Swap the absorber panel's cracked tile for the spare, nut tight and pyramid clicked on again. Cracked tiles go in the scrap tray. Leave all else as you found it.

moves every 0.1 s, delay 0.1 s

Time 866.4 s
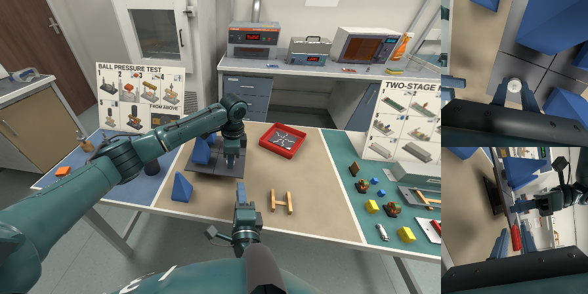C542 R512615330500506600500400506026e572619228 L506619354499600500508500600027e442575316

L500500500500524500500
L500500500500526500500
L500500500500526500500
L500500500500526500500
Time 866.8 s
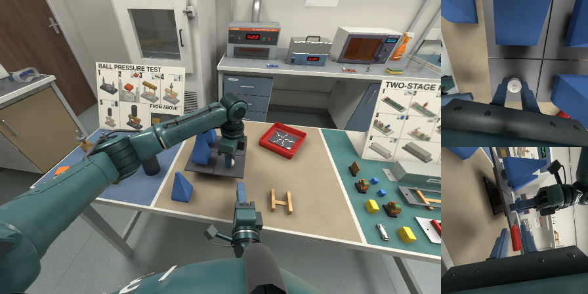C542 R513610331500506600500400506026e574615229 L507614356499600500542500591027e443568318

L500500500500526500500
L500500500500526501500
L500500500500526501500
L500500500500527500500
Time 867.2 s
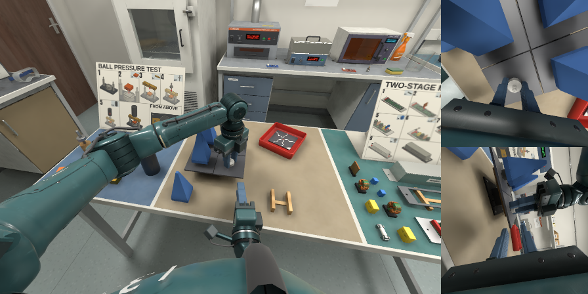C542 R513610331500506600500400506026e574615229 L508614356499600500574501567027e443566319

L500500500500527500500e497494502
L500500500500526500500
L500500499500526500500
L500500499500526500500
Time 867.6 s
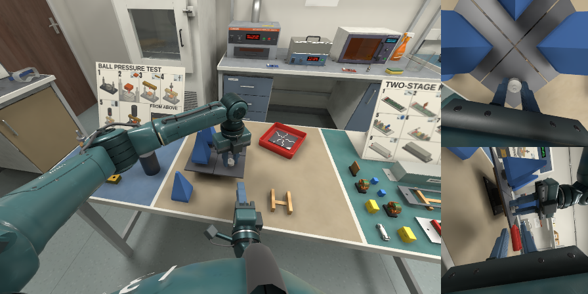C542 R514611329500506600500400506026e574616228 L508615354499600501595501532027e442565318

L500500499500526500500
L500500499500526500500
L500500499500527500500
L500500499500527500500
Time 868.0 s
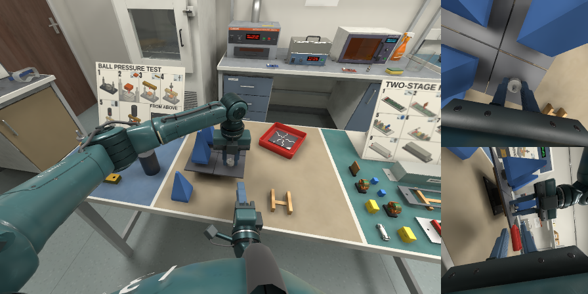C542 R513610331500506600500400506026e574615229 L508614356500600501600500493027e442563320

L500500500500526500500
L500500500500526501500e500493502
L500500500500526501500
L500500500500526500500
